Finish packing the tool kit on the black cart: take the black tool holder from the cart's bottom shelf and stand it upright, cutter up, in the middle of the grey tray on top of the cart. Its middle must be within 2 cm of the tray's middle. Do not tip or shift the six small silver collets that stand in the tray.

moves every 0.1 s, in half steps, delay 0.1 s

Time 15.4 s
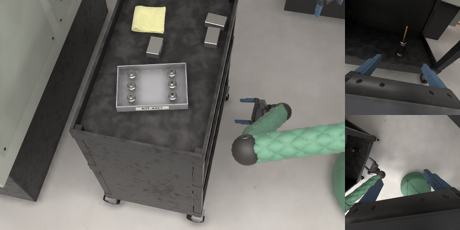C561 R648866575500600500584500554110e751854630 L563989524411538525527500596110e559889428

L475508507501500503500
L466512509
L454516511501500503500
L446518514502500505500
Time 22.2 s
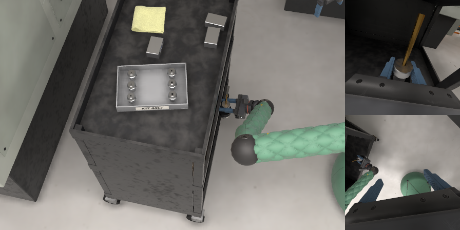C561 R648867575500600500584500554110e752854630 L543984530407527526527500596040e558885427

L557490485
L554488486
L549490487
L547492488
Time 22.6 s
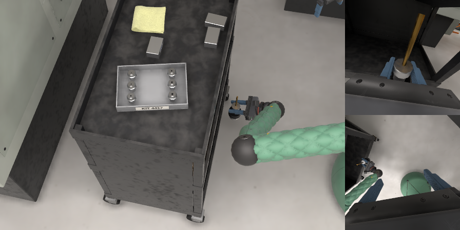C561 R648867575500600500584500554110e752854630 L555983526407527526527500596040e558887427

L542492488
L534492491
L523492492e501504513
L515494496
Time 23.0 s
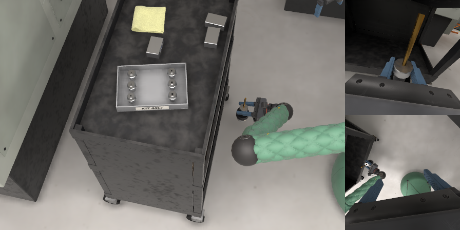C561 R648867575500600500584500554110e752854630 L564982524407527526527500596040e559889427

hold
hold
L501492498
hold
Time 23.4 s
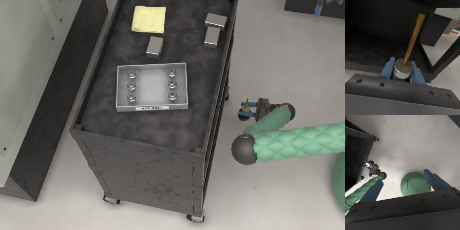C561 R648867575500600500584500554110e752854630 L565982524407527526527500596040e558888428

hold
R503492499 L502488501
R503486499e494496498 L502482501e500490504
R503476499e496486498 L503472499e499480506
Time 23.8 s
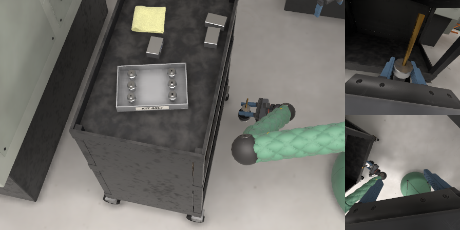C561 R648866575500600500584500554110e752854630 L565982523407527526527500596040e558888428

R503468499e496476498 L503464499e499472506
R503462499e494472498 L503458499e500468504
R503452499e494464499 L500450500e501460503
R503448499e494460498 L500444500e499456502
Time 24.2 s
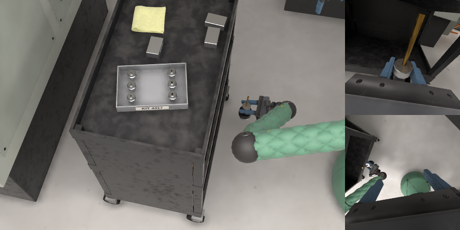C561 R648860575500600500584500554110e752848630 L565976523407527526527500596040e558882428

R503450499e494462498 L503446499e500460500
R503452499e494464498 L503448499e499460502
R503458499e494468498 L502454501e500464504
R503458499e494468499 L502454501e500464504
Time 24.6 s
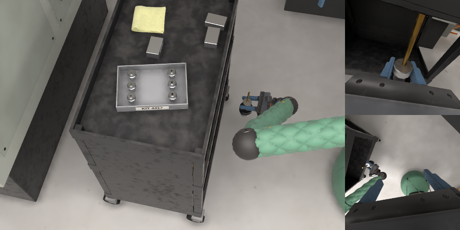C561 R648850575500600500584500554110e751838630 L565966523407527526527500596040e558873427

R503454499e494464499 L503450499e500460504
R503452499e494462498 L503448499e500458504
R503454499e496462498 L502450501e499458506
R503458499e496466498 L502454501e499462506
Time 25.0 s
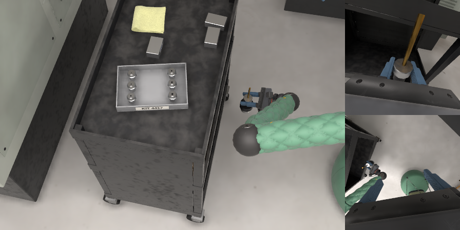C561 R648841575500600500584500554110e751830630 L565957523407527526527500596040e558864427

R503460499e494470498 L502456501e500464504
R503456499e494466499 L503452499e500460504
R503452497e496462498 L503448499e500456504
R504450500e496460498 L503446499e500456504
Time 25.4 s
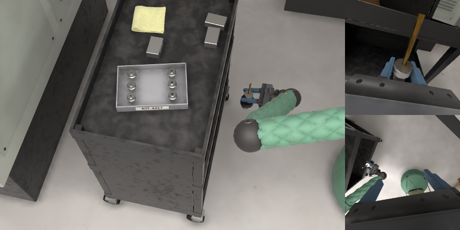C561 R648832575500600500584500554110e751821630 L565948524407527526527500596040e558855427

R504450500e494460498 L503446499e500456504
R503450499e494460498 L503446499e500456504
R503456499e494464499 L503452499e499460506
R503456499e494464498 L502452501e499460506
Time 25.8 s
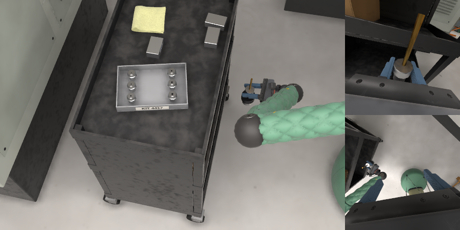C561 R648822575500600500584500554110e751811630 L565938523407527526527500596040e558845427

R503458499e494466498 L502454501e499462506
R503458499e494468499 L503456499e500464504
R503456499e494466499 L503452499e500462504
R503454499e494464499 L503450499e499458506
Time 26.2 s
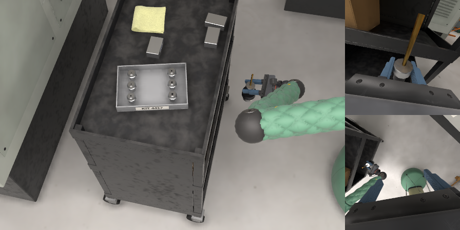C561 R648814575500600500584500554110e751802630 L565930523407527526527500596040e558837427

R505454498e494464498 L503448499e499458506
R504460500e494470499 L503456499e499464506
R503458499e494466499 L502454501e500464504
R503454499e494464499 L503452499e500460504
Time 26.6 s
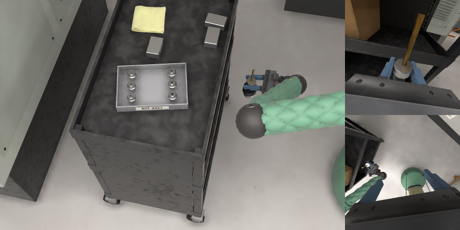C561 R648805575500600500584500554110e752793630 L565920523407527526527500596040e558828427

R503450499e494460498 L503446499e499456506
R504458500e494466498 L503454499e499462506
R505466498e494474499 L503462499e501468507
R503470499e494476499 L503468499e502468512
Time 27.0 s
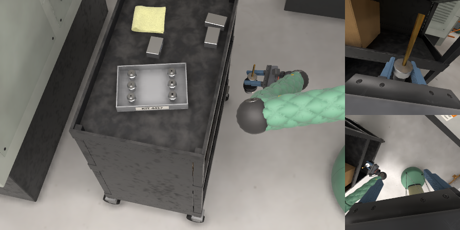C561 R648796575500600500584500554110e752784630 L565912523407527526527500596040e558819427

R503476499e494482499 L502472501e501476513
R503486499e494492498 L503482499
Re494504498 Le501500503
hold
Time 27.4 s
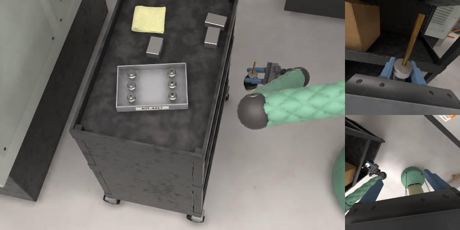C561 R648792575500600500584500554110e752779630 L565908524407527526527500596040e558814428

hold
hold
hold
L503486499
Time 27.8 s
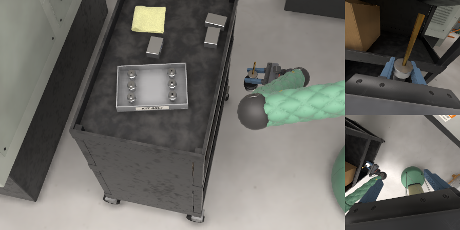C561 R648792575500600500584500554110e752779630 L565908523407527526527500596040e559814428

L503482497
L502476496
L502468496
L502460494
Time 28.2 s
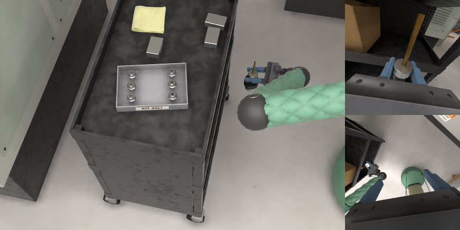C561 R648792575500600500584500554110e752779630 L565905523407527526527500596040e558813426

L502452494
L501444492
L504438491e498474480
L503432488
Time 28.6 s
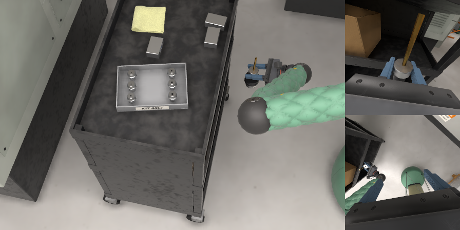C561 R648792575500600500584500554110e752779630 L565897522407528526527500596040e558809421

L500426489
L499424487
L500420485
L498416484
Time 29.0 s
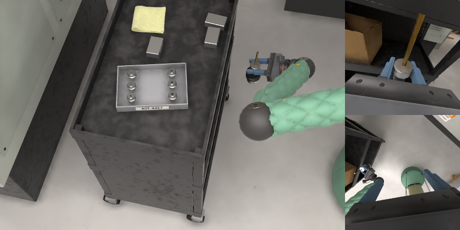C561 R648792575500600500584500554110e752779630 L565883519407528526527500596040e559803412

L498414484e506470455
L497414481e509470454
L497412481e511472450
L494412480
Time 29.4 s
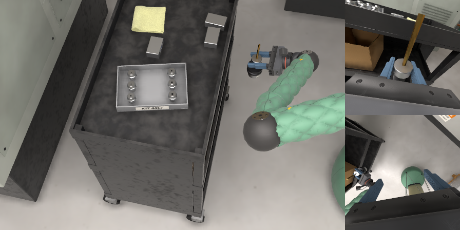C561 R648792575500600500584500554110e752780630 L564866516407528526527500596040e561796401

L494416480
L492416479
L490416478
L488418477
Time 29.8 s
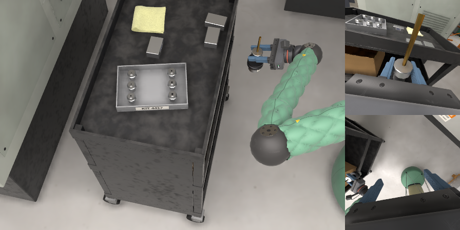C561 R648792575500600500584500554110e752779630 L562849511407528526527500596040e565792388

L484418476
L482422475
L477420473
L473422471
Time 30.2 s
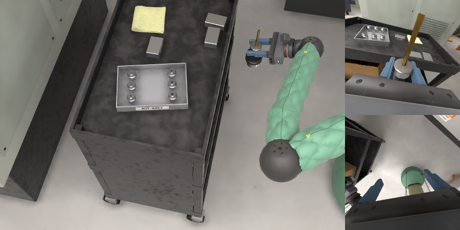C561 R648792575500600500584500554110e752780630 L558833506407528526527500596040e570790375

L471424472
L464428472
L458430471e529510458
L454438471e527516464
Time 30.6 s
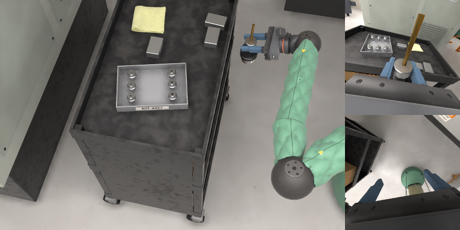C561 R648792575500600500584500554110e752780630 L551818500407528526527500596040e577790363

L449442471
L443446471
R504498500 L437454470
L434462471
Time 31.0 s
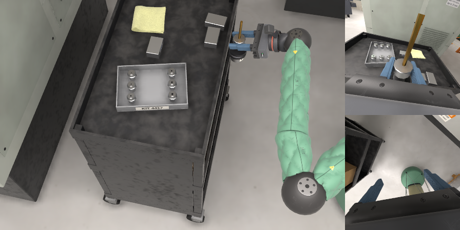C561 R648791575500600500584500554110e752780630 L539807494407528526527499596040e584793354

L431468472
L430474476e507508494
L427482477e503508497
L426486479e500502500
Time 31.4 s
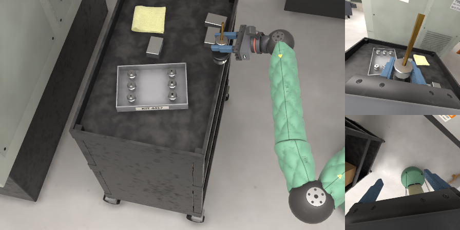C561 R648792575500600500584500554110e752780630 L524802489407527526527500596040e588794349

L428492480e497496501
L427496482e493498510
L428500484
L429500487
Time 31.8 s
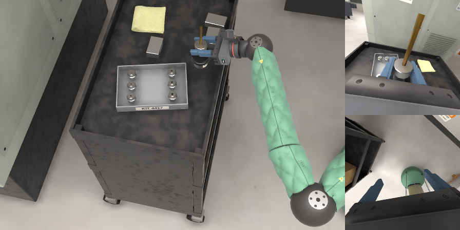C561 R648792575500600500584500554110e752780630 L506802484407527526527500596040e589795348

L431508488
L434508491
L438510493
L441514494e481500524
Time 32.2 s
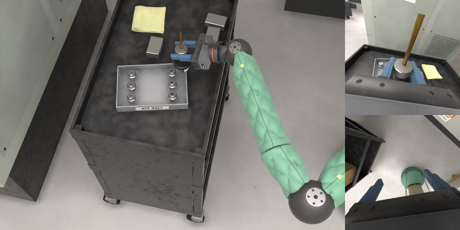C561 R648792575500600500584500554110e752780630 L491804482407527526527499596040e587794349

L445514496e478496525
L451510496e479494528
L455512498
L460508498
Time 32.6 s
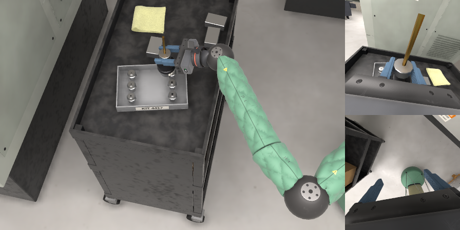C561 R648792575500600500584500554110e752780630 L477808480407527526527500596040e585794352

L465512500
L471510501
L476506500
L480504500
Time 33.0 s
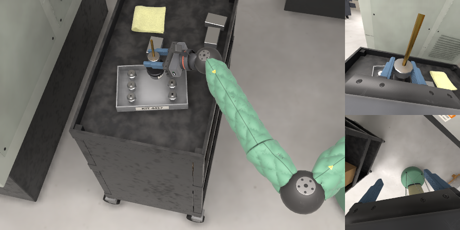C561 R648792575500600500584500554110e752780630 L469812480407527526527499596040e582792356

L487500501
L493498501
L497496501
hold
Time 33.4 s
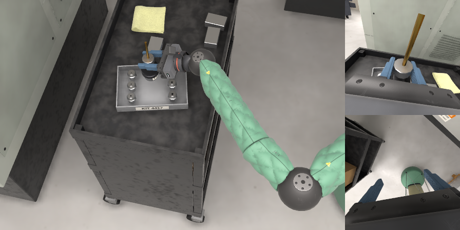C561 R648792575500600500584500554110e752780630 L464814480407527526527500596040e581792357

hold
hold
L503492497
hold
hold
